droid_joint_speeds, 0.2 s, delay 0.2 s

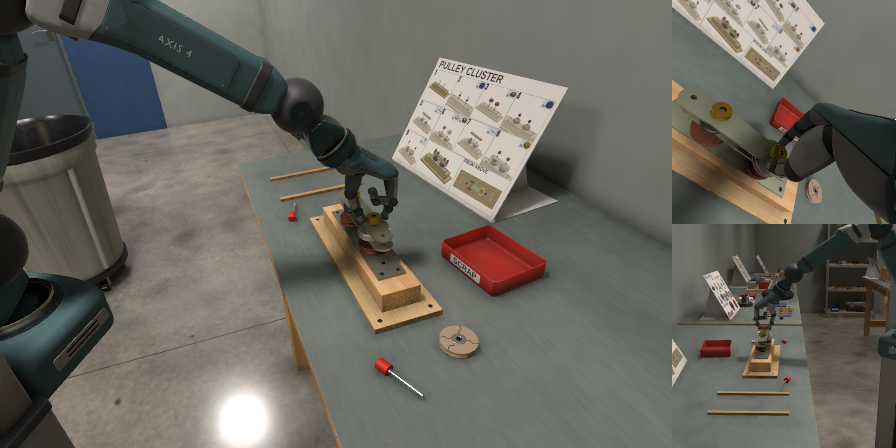R joints 64 19 106 18 0, 325 -506 130, 0 0 -100, 44 -90 0, 14, tips 16 27 124, 15 67 126, 7 45 69. Torso joints 580. Base. Camera -323 -593 505, 84 20 -51, 19 -98 -7

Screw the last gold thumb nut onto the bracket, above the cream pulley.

[0.00, 0.00, 0.00, 0.00, 0.00, 0.91, -0.052, 0.028, 0.000, 0.048, -0.029, 0.000, 0.000, 0.000, 0.000, 0.000, 0.000, 0.000, 0.00]
